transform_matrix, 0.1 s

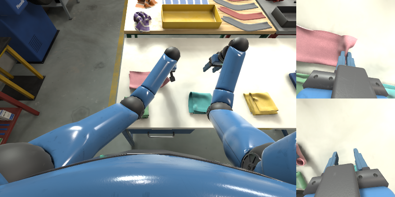R 633 -371 911, 22 14 -97, 1 -99 -14, 50. L 637 -102 869, 28 5 -96, 5 -100 -4, 9. Base. Head 0 62. Camera 95 0 1543, 47 0 -88, 0 -100 0
right matrix: 0.976 0.010 0.216 0.633 -0.020 -0.990 0.137 -0.371 0.216 -0.138 -0.967 0.911; gripper: 0.050
left matrix: 0.958 0.049 0.281 0.637 0.037 -0.998 0.050 -0.102 0.283 -0.037 -0.958 0.869; gripper: 0.009
base: 0.000 0.000 0.000
head: 0.000 1.078

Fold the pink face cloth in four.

right matrix: 0.976 0.010 0.216 0.633 -0.020 -0.990 0.136 -0.371 0.215 -0.137 -0.967 0.911
left matrix: 0.958 0.049 0.281 0.636 0.047 -0.999 0.016 -0.082 0.282 -0.003 -0.960 0.885; gripper: 0.005
